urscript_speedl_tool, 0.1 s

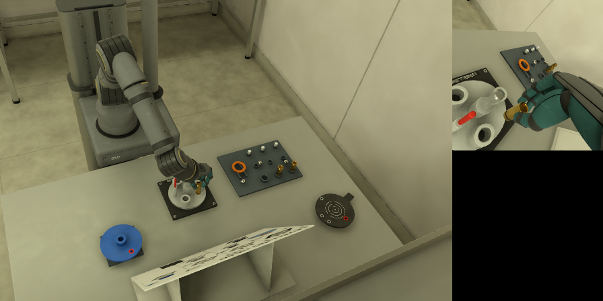R 34 987 724, 1 100 -1, 79 0 61, 11, tips 13 26 104, 20 51 106, 5 49 105. Base. Camera 1085, 9 75 66, 99 -12 0

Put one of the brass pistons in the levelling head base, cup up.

speedl(in_tool([0.015, -0.075, 0.004, -0.01, -0.01, 0.04]), a=5)
rq_move(255)
set_thumb([0.000, 0.000, 0.000])
set_index([0.000, 0.000, 0.000])
set_middle([0.000, 0.000, 0.000])
set_base([0.000, 0.000, 0.00])
